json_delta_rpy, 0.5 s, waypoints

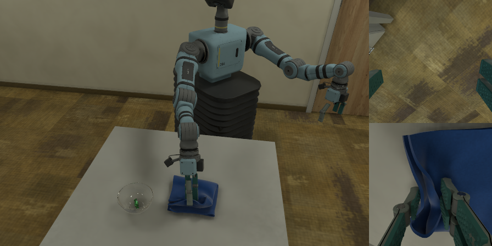R 545 -564 44, 35 -20 -92, -63 67 -39, 28. L 553 212 92, 0 0 -100, 0 100 0, 120. Camera 1122 -1004 834, -68 48 -55, 58 81 0

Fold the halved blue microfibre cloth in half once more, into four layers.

{"right": {"position": {"x": 21.9, "y": -21.7, "z": 27.5}, "rotation": {"roll": -5.0, "pitch": -6.9, "yaw": 0.3}, "grip": 0.37}, "left": {"position": {"x": 0.0, "y": -0.1, "z": 0.0}}}
